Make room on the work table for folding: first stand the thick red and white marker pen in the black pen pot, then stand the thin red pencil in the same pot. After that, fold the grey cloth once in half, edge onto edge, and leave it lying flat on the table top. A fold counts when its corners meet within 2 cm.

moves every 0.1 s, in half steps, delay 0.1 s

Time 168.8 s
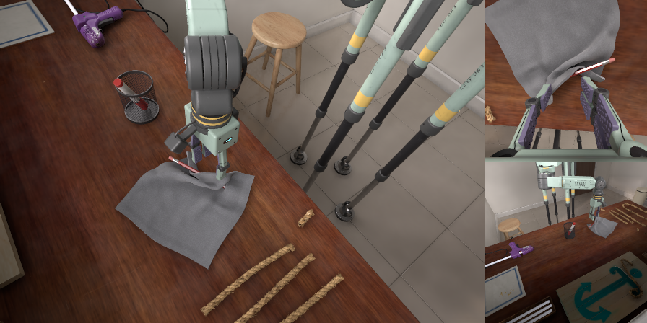C557 R497622326500600500430500571048e491557416

R489500504500464500500
R489500504500464500500
R490500502500466500495
R490500502500466500500
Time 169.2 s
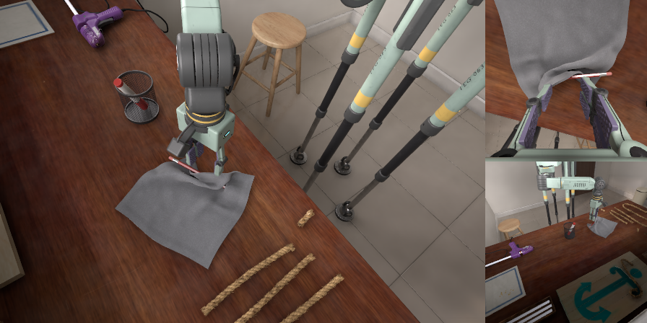C557 R494622327501600500413500550044e491558417

R487500504500464500496
R487500504500464500500
R489500504500466500500
R489500504500466500500
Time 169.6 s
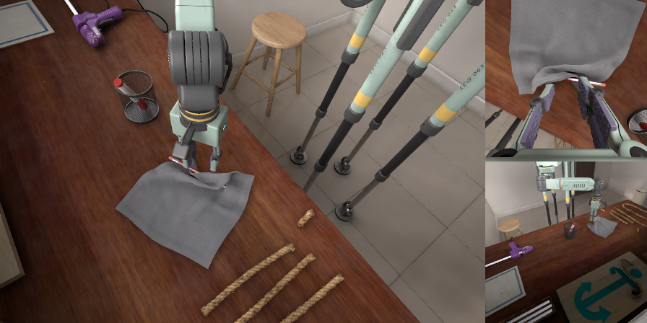C557 R492622328501600500403501524041e490559418

R489500504500466500497
R489502504500464500500
R489502504500464500500
R488500502500466500500
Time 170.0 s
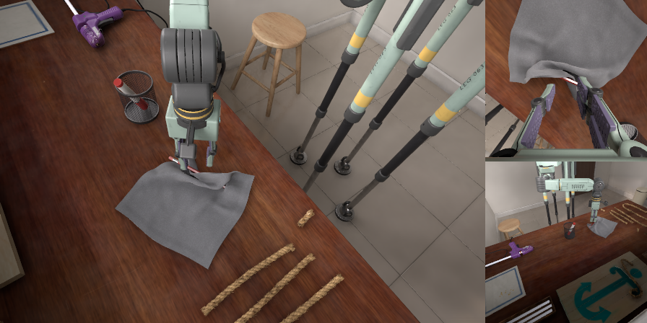C557 R489623329501600500400501498038e490561419

R488500502500466500497
R489502504500464500500
R489502504500466500500
R489502504500466500500
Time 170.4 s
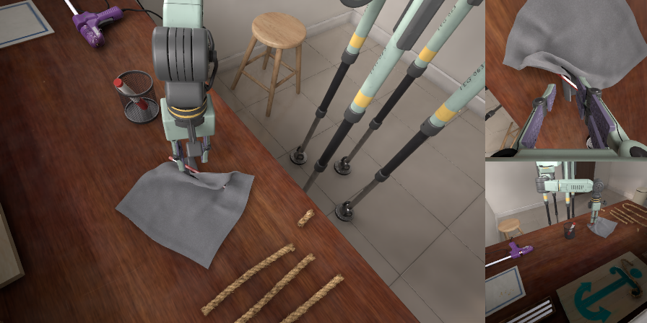C557 R487623329501600500404501472035e489562420

R489502504500464500500
R489502504500464500500
R487502504500466500496e499512504
R487502504500466500500
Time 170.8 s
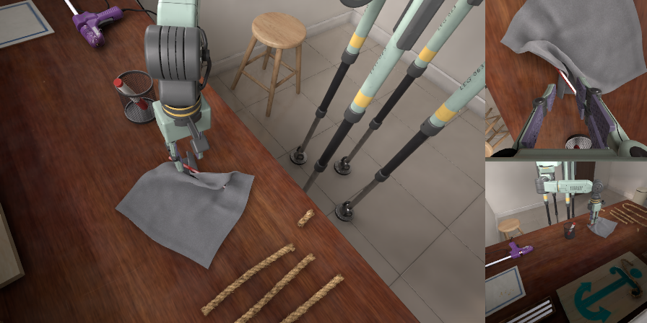C557 R484623330501600500415501447034e489563420

R487502504500466500495
R490500502500466502500
R490502502500464500500
R489504504500464500500
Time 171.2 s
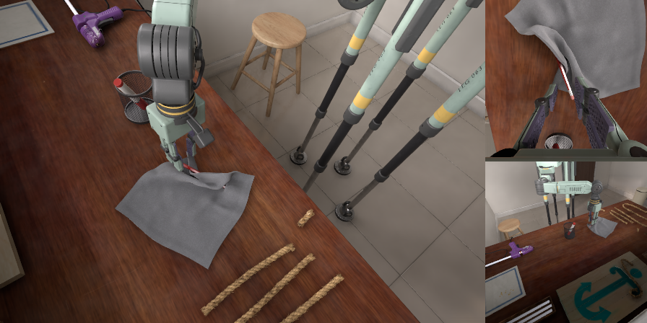C557 R482624331500600501433501426029e489565421

R489504504500466500497
R489502504500470500507
R491502503500474500500
R493502503500480500500
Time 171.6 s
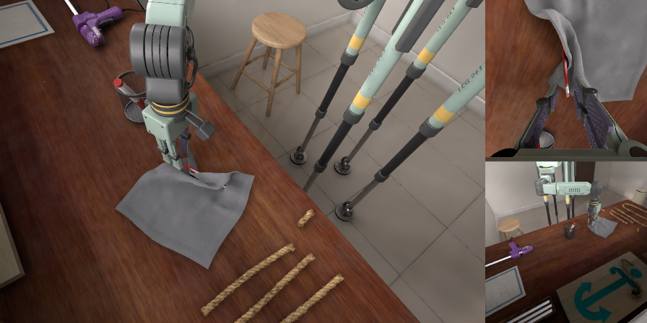C557 R479624332500600500452501413026e489566422

R496500501500486500500
hold
R500500500500498500500
hold
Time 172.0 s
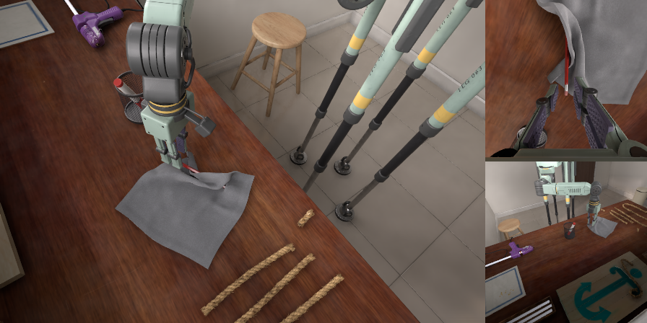C557 R479624332500600500458501409026e489566422

hold
R500502500500500500503
R500506500500500500496
R498510500
R498512500500500502489
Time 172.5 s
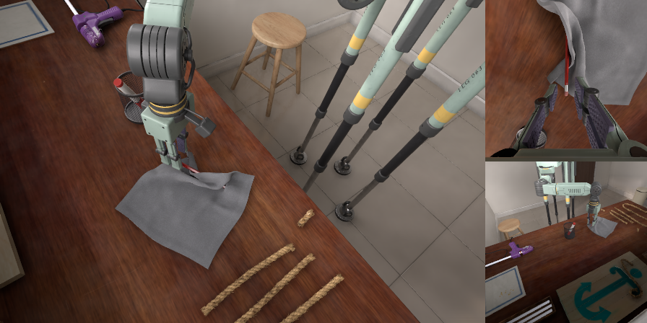C557 R479626332500600501458501409025e489567422

R498514500
R500516502
R498518502
R498518500500500500497
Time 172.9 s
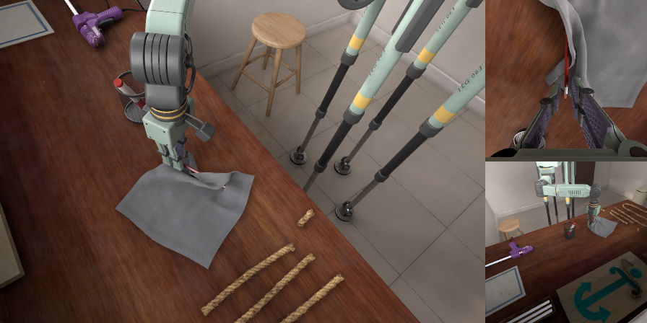C557 R478629332500600500458500409018e488568422

R500516500500500500506
R500514500500500500490
R500510500500500500505
R500506498
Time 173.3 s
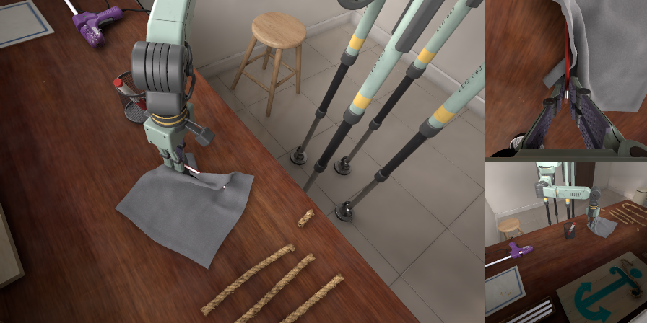C557 R478632332500600501458500409007e488569422

R502504500500500500508
R500502500
R500500500
hold
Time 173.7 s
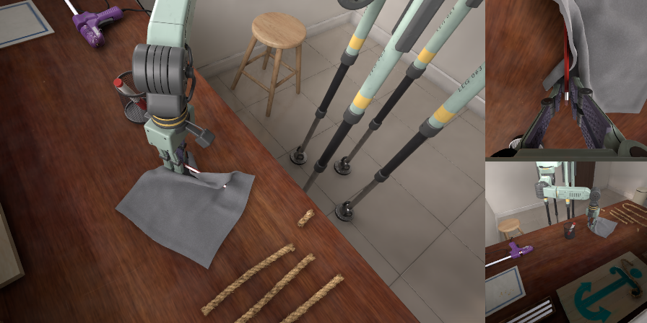C557 R478632332500600501458500409015e488570422

hold
hold
R500500500500500500492
R500500500500500500492
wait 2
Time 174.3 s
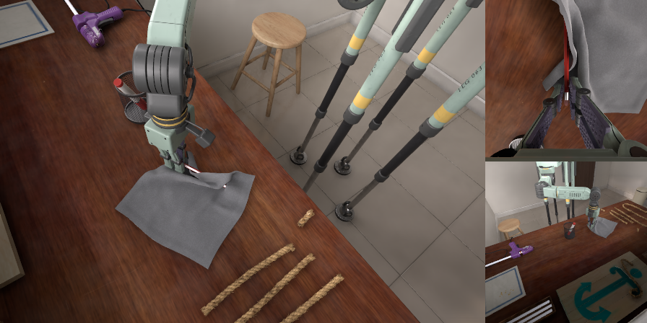C557 R478632332500600501458500409007e488570422

hold
hold
hold
hold
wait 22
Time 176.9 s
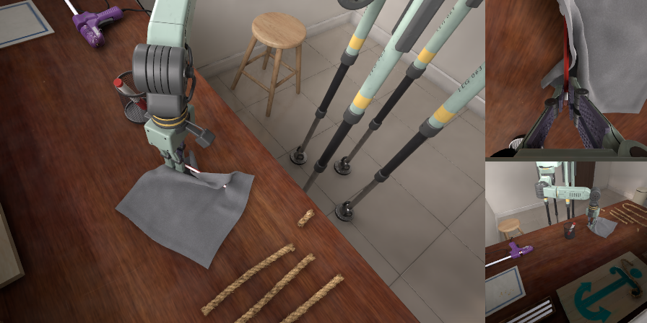C557 R478632332500600501458500409007e488570422

hold
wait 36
R500492500
R500486502500502500500
R503490507500508500500
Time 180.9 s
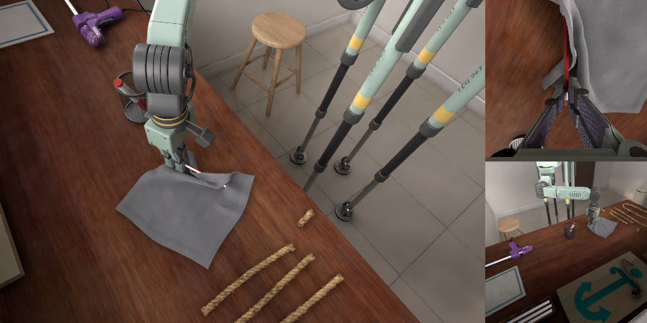C557 R478631332500600500457500409007e488569422

R506496511500516500500
R513498522500524500500
R519500531500528500500
R523500532500528500500
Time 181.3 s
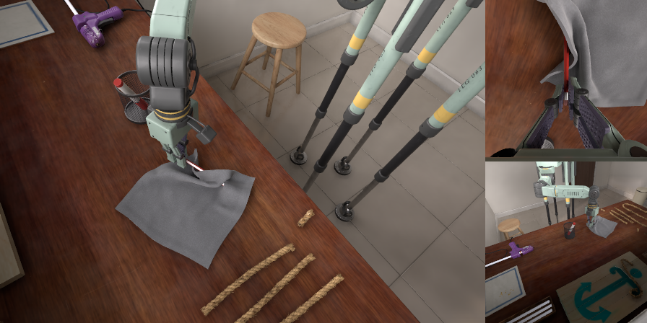C557 R481630336499600501445500416007e488568427

R524500528500530500500
R524500526500530500500
R524502526500530498500
R527502524500528498500
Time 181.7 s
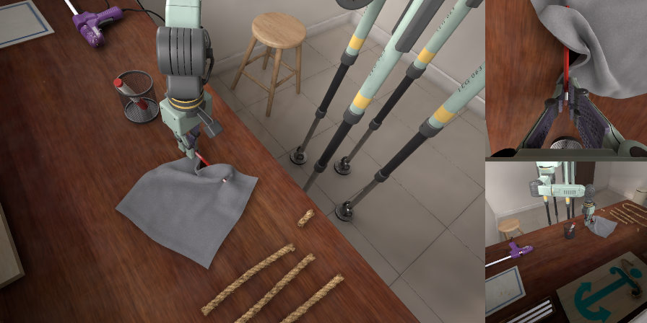C557 R486630342499600500428499431007e488567433

R527500522500528500500
R527500520500530500500
R529502521500530498500
R529502519500528498500e500502516
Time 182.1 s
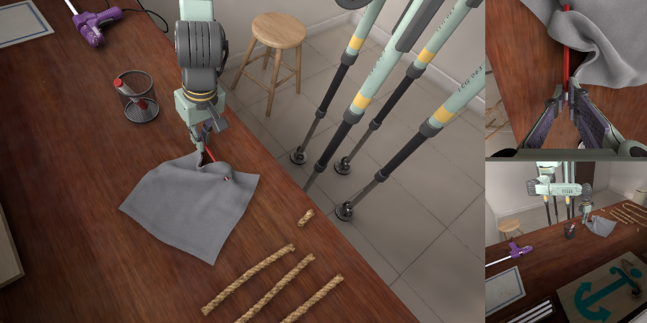C557 R492631347499600500414499449007e488565438

R530502517500528500500
R532502513500528500500
R530502513500528498500
R530500513500530498500
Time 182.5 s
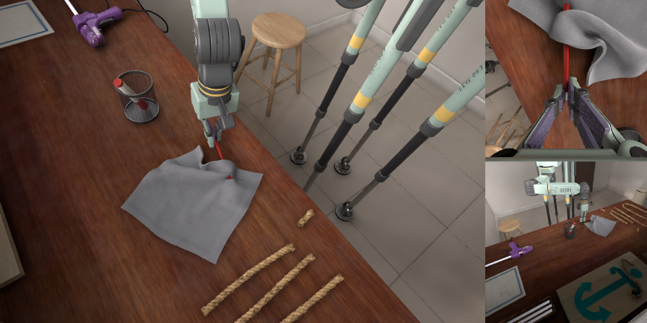C557 R499631350500600500405500468007e488565440

R533500511500530500500
R533502507500528500500
R532502505500528500500
R532500505500526498500
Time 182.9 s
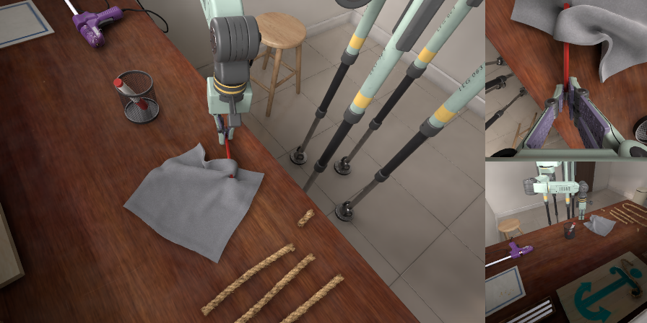C557 R506632353500600500400500490007e488564441

R528500502500522498500
R520500501500516500500
R512500500500510500500
R508500501500506500500
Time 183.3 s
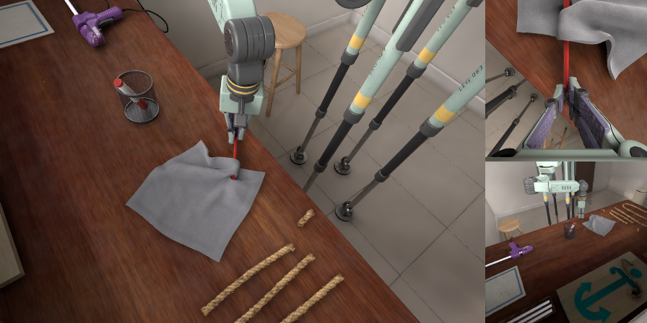C557 R511632353500600500400500505007e488563440

hold
hold
hold
R498500500500500498497
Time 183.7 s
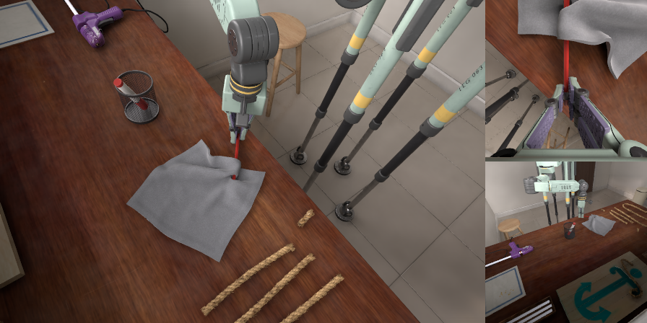C557 R512632353500600500400500507007e488562440

hold
R500500500
hold
hold
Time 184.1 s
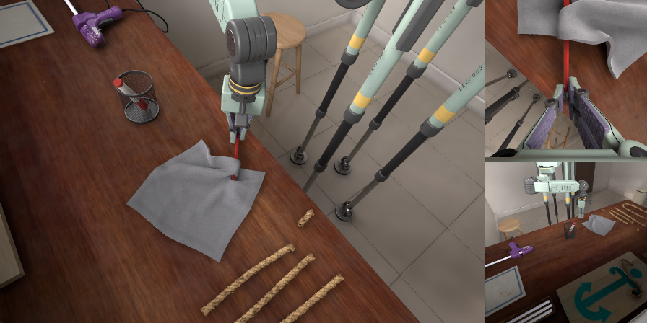C557 R512632353500600500400500507006e488563440

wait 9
R506500501500504500500
R514500504500508502500
R523500506500514502500
R529500507500518500500
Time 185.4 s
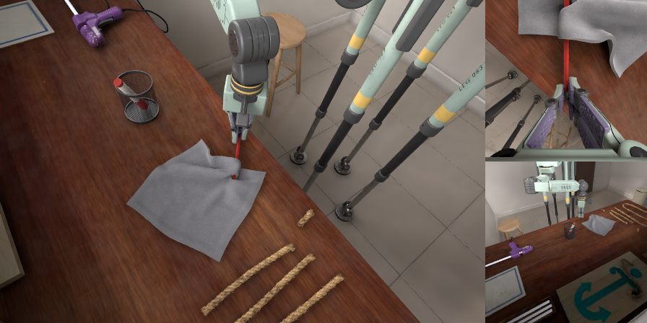C557 R513632354500600500401500511006e488562440

R535500508500522500500
R540500506500526500500
R541500506500528500500
R540500506500526498500
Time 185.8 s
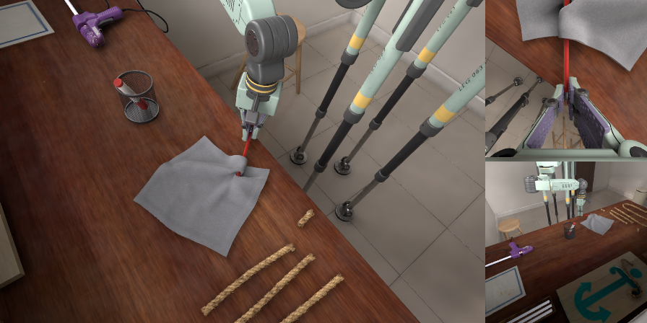C557 R521632355499600500404499529006e488560438

R540500504500526498500e500500486
R538500502500526500500
R538500502500526500500
R538500500500526500500
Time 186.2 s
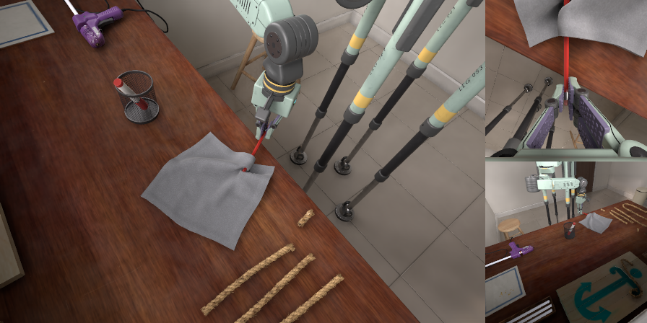C557 R530632356500600500412500548006e489559435

R536500500500526500500
R536500500500526498500
R537500498500526498500
R535500495500526500500
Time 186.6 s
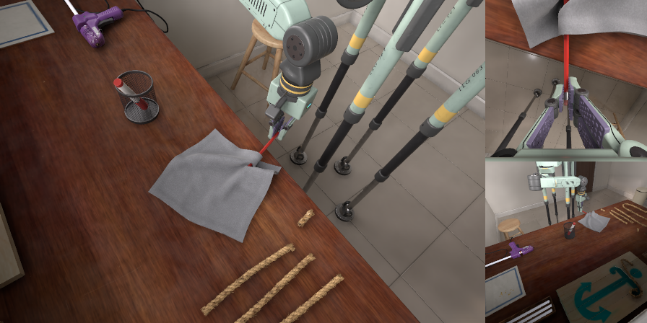C557 R538632356500600500423500564006e489557430

R535500493500528500500
R533500493500528500500
R531500493500526500500
R530500492500526498500
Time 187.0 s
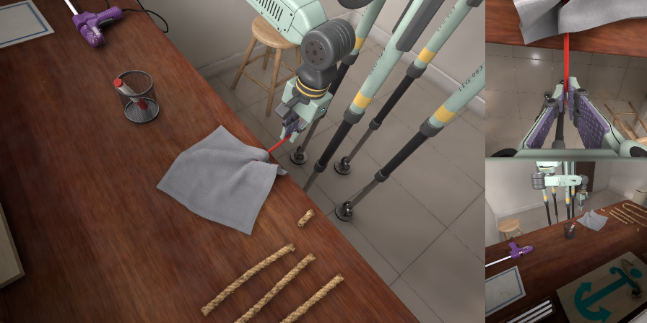C557 R546632355500600500438500579006e490555423

R530498492500526498500
R528498490500526500500
R524500492500524500500
R520500491500520500500
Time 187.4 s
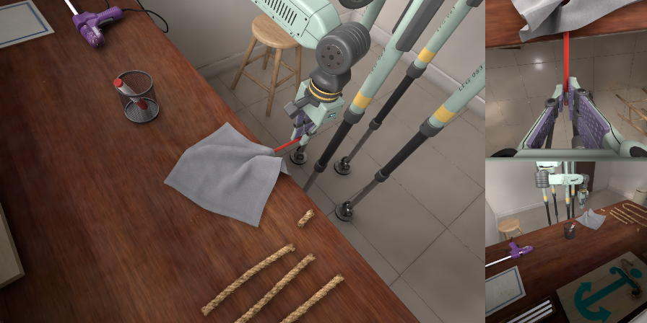C557 R552631353500600500455500589006e492554417

R513500494500514500500e502504484
R509500495500510500500
hold
hold
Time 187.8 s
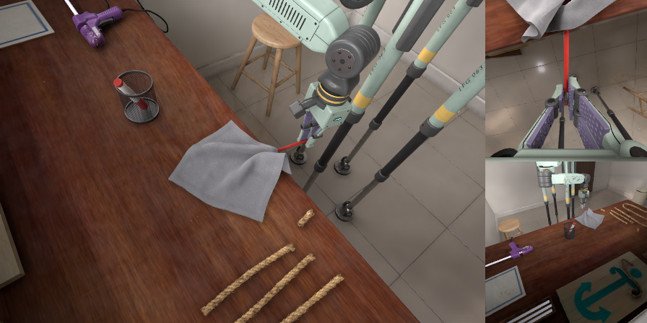C557 R555631352500600501464500593006e492554415

R500500500
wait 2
R502504500497500504500
R502508500497500508500
R504512501496500512500
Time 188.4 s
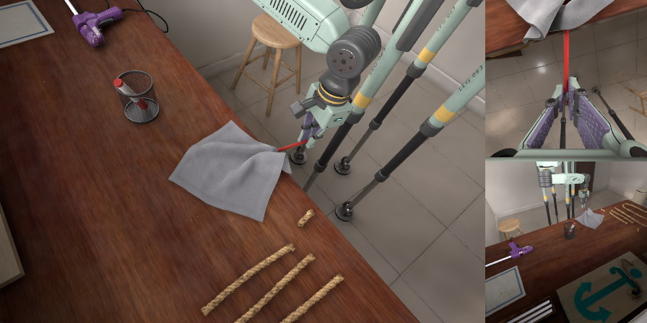C557 R555632351498600499464500593006e493553414

R504514501494500515500
R504518501491502519500
R504522503490500523500
R500522500490500525500
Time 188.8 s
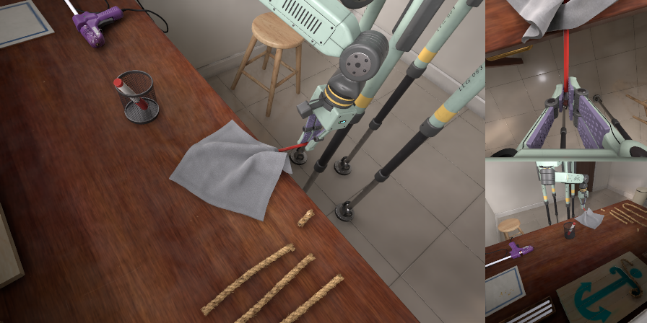C557 R556636352486599494465500594006e496550407

R500522500490500523500e515508454
R500522500490500523500e509530453
R498522500490500523500
R498522500492500525500
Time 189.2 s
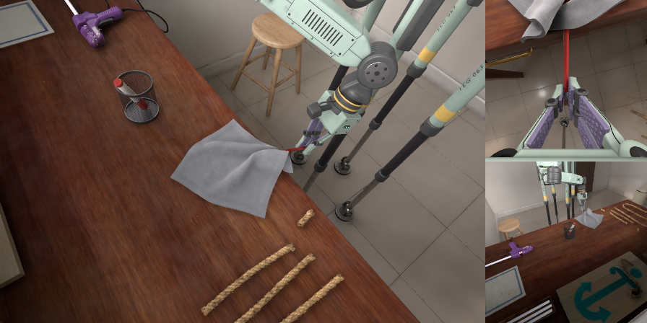C557 R556641352469594487464501593006e500553396

R496522497492500525500
R494522497490500523500
R492522497490500523500
R492520497490500525500
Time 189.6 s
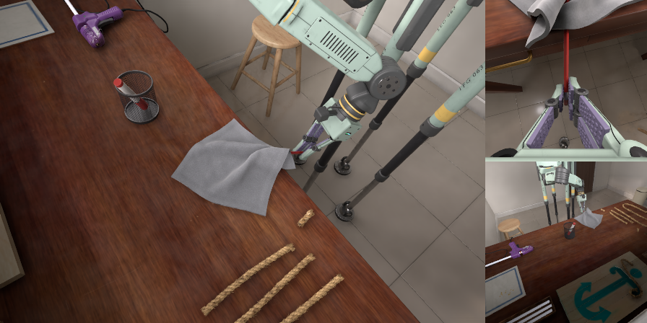C557 R554646351453586481464501593006e507554384

R492520497492500525500
R492518497493500521500
R492516497493500517500
R494512499494500513500
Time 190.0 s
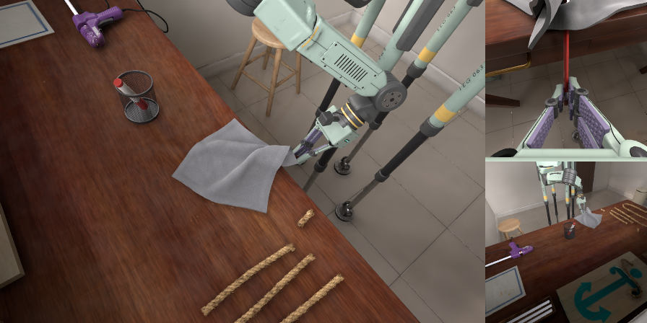C557 R553650350439575476464501593006e514558374

R498508500496500510500
R500504500499500506500
R500502500
hold
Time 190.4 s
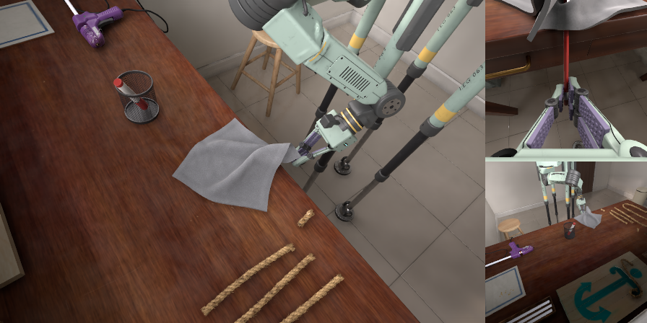C557 R552652350434571474464500593006e516560371

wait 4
R498502500
hold
R498502500
R498502500
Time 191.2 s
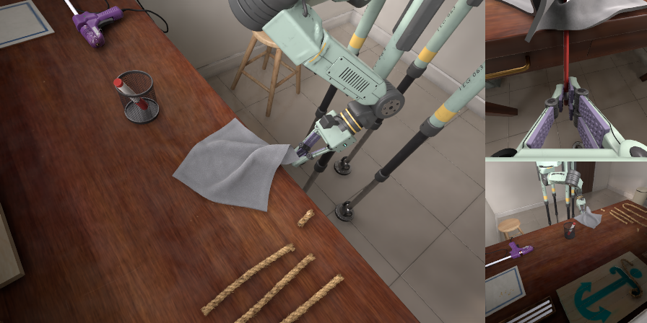C557 R552652350434571474464500593006e516560372

R498504500
hold
hold
hold
